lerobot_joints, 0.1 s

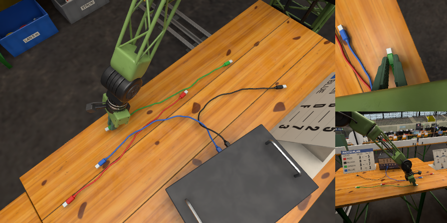R joints 2 69 71 -13 15 19, 1148 -47 5, 41 -7 -91, -16 -99 0, 13. Torso joints 830. Base. Camera 1148 318 726, -25 -34 -91, -75 66 -4
{"j1.pos": 1.8, "j2.pos": 69.3, "j3.pos": 71.5, "j4.pos": -12.6, "j5.pos": 15.0, "j6.pos": 19.2, "grip.pos": 12, "t1.pos": 830.0, "forward.pos": 0.0, "left.pos": 0.0, "turn_left.pos": 0.0}

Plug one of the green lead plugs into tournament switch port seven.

{"j1.pos": 2.2, "j2.pos": 68.3, "j3.pos": 72.0, "j4.pos": -2.1, "j5.pos": 14.8, "j6.pos": 3.1, "grip.pos": 6, "t1.pos": 830.0, "forward.pos": 0.0, "left.pos": 0.1, "turn_left.pos": 0.0}
